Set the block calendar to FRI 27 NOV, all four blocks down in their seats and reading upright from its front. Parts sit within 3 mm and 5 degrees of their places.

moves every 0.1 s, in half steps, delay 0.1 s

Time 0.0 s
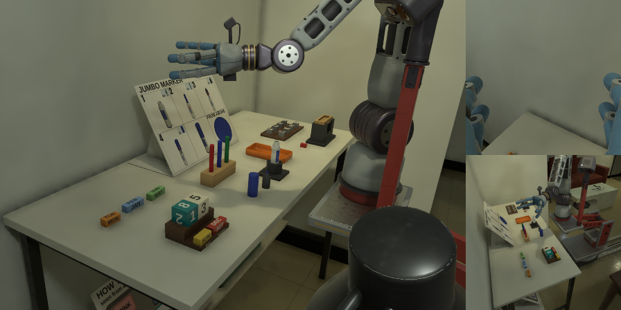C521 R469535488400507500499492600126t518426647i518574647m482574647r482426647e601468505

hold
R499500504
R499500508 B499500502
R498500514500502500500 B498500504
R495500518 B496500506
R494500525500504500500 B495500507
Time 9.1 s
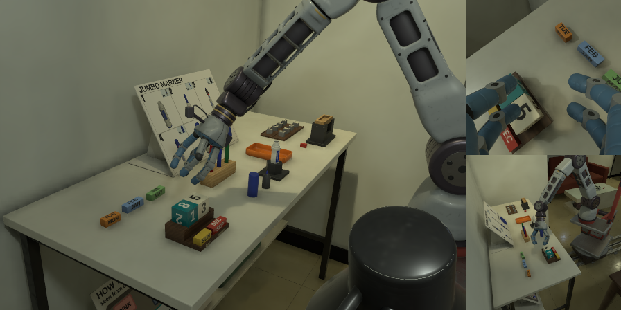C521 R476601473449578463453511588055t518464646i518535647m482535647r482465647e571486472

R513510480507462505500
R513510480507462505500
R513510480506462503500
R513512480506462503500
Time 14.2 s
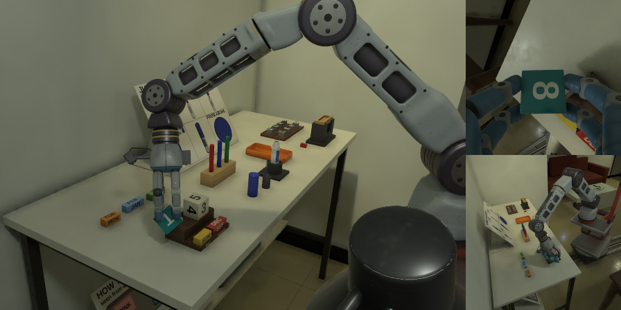C521 R469611440512589456496545589040t518472646i518528646m482528646r482472646e543508460

R490506484500526472500
R490506484500526472500
R490506484498526469500
R490508484498526469500
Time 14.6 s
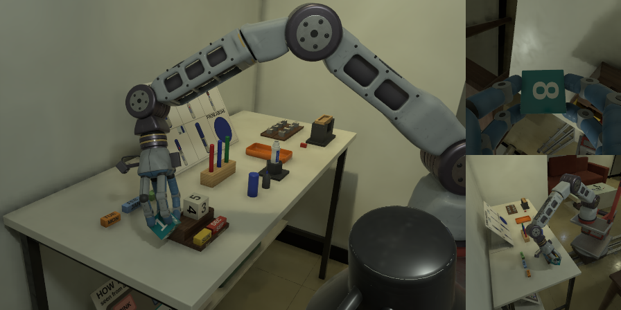C521 R467612437522585452523543587040t518472646i518528646m482528646r482472646e537516459

R490508484500526470500
R490508484500526470500
R490510484500526470500
R490510486498526469500
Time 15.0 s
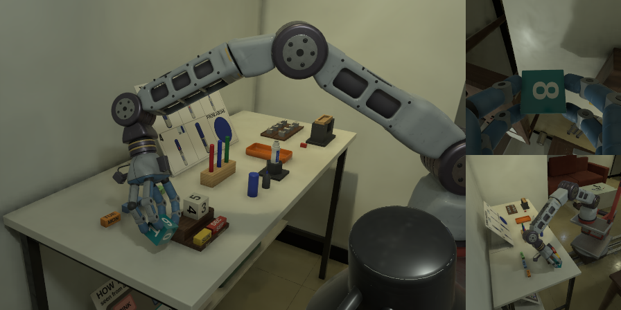C521 R465613434530580448545536582040t518472646i518528646m482528646r482472646e533522459

R490510484498526469500
R490512486500526470500
R490514484500526470500
R490516484498526469500
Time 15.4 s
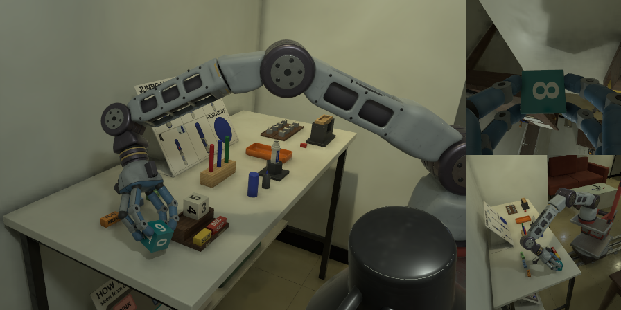C521 R463616430537572441569521569040t518472646i518528646m482528646r482472646e527535459

R492518487498526471500
R492520487500526472500
R492526487500522474500
R494532489499518478500
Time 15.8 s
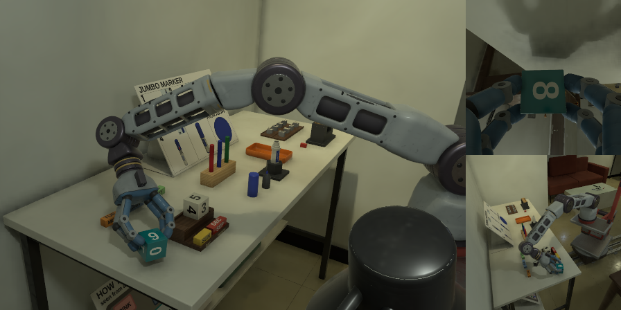C521 R461620427540563434583505555040t518472646i518528646m482528646r482472646e524544460

R497532495500512486500
R498528498
R500522500
hold
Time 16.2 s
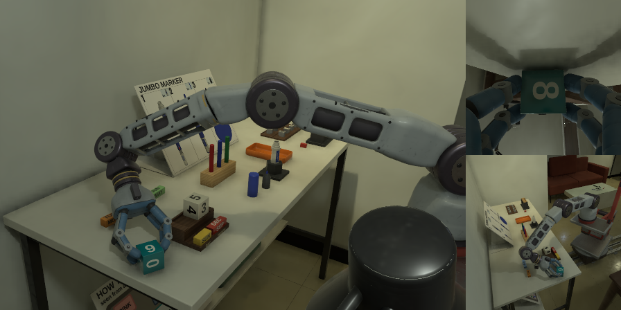C521 R461626426540561432586500551040t518472646i518528646m482528646r482472646e522549461

hold
R500500500
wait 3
Rt500505498i500492498m500492498r500508498
Rt500501500i500499500m500499500r500501500
Rt500499500i500501500m500501500r500499500
hold
Rt500499500i500501500m500501500r500499500
Rt500499500i500501500m500501500
